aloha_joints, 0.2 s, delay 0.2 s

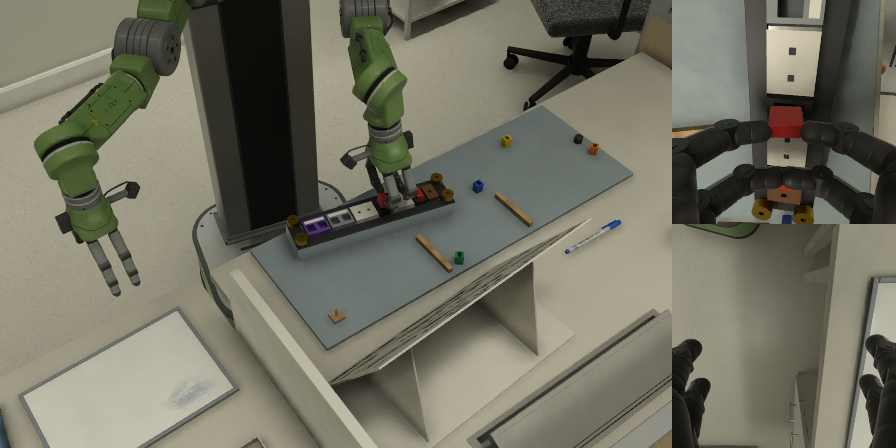R joints 35 -26 89 38 136 125 86, 407 -428 92, 0 0 -100, 97 25 0, 126, tips 18 -74 147, 18 74 147, -18 74 147, -18 -74 147. L joints -18 -30 71 66 37 -126 61, 449 109 71, 13 9 -99, -99 0 -13, 19, tips 19 18 131, 18 -16 130, -18 -7 127, -18 6 127. Torso joints 683. Base. Camera 1370 -361 1129, -63 24 -74, 37 93 -2
[-0.316, -0.531, 1.232, 1.154, 0.647, -2.193, 1.070, 0.15, 0.019, 0.018, 0.131, 0.018, -0.016, 0.130, -0.018, -0.007, 0.127, -0.018, 0.006, 0.127, 0.616, -0.458, 1.555, 0.658, 2.378, 2.183, 1.502, 1.00, 0.018, -0.074, 0.147, 0.018, 0.074, 0.147, -0.018, 0.074, 0.147, -0.018, -0.074, 0.147, 0.683, 0.000, 0.000, 0.000]

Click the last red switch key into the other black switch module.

[-0.313, -0.538, 1.227, 1.158, 0.641, -2.187, 1.063, 0.03, 0.019, 0.010, 0.127, 0.018, -0.003, 0.124, -0.018, -0.003, 0.125, -0.018, 0.004, 0.125, 0.616, -0.458, 1.555, 0.658, 2.378, 2.183, 1.502, 1.00, 0.018, -0.074, 0.147, 0.018, 0.074, 0.147, -0.018, 0.074, 0.147, -0.018, -0.074, 0.147, 0.683, 0.000, 0.000, 0.000]
